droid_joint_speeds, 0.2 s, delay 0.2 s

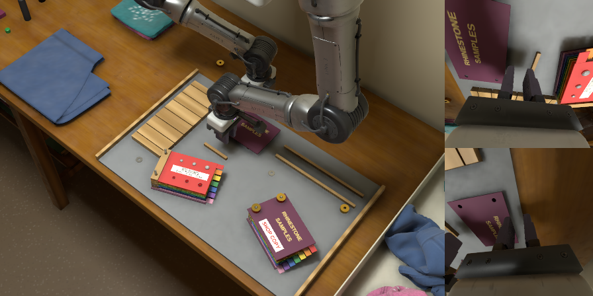R joints -7 9 -104 78 -10 -71 16, -105 17 883, 0 -1 -100, -100 -2 0, 20. L joints -1 19 -87 89 0 -70 -2, 50 35 884, 0 0 -100, 100 2 0, 20. Torso joints 705. Base. Camera 799 666 2185, -44 -38 -81, -65 76 0

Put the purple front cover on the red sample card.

[-0.01, -0.01, 0.00, -0.01, 0.00, 0.00, 0.00, 0.79, 0.00, 0.00, 0.00, 0.00, 0.00, 0.00, 0.00, 0.79, 0.000, 0.000, 0.000, 0.00]
